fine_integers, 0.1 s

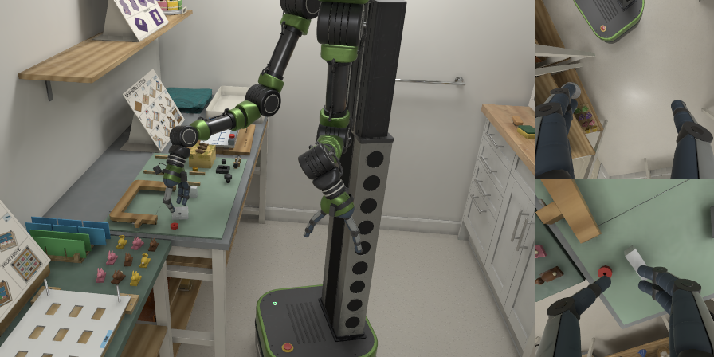R 558 89 80, -2 -4 -100, -57 -82 4, 37, tips 0 -28 145, 12 26 147, -12 26 146. L 137 488 167, 0 -6 -100, -78 62 -4, 126, tips 0 75 145, 12 -74 147, -12 -74 147. Base. Camera 546 1591 949, -17 -87 -46, -98 18 3
55835,8877,7971,29561,-9351,-143,3676,0,-2780,14514,1152,2607,14651,-1151,2604,14613,13722,48785,16740,13521,-28027,832,12610,0,7517,14543,1151,-7409,14653,-1151,-7409,14653,0,0,0

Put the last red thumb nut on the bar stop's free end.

57295,12640,6316,29926,-8489,-113,3694,0,-2763,14513,1151,2618,14645,-1152,2615,14607,13725,48798,16729,13526,-28041,822,12610,0,7519,14542,1152,-7410,14652,-1151,-7410,14652,12,-13,1
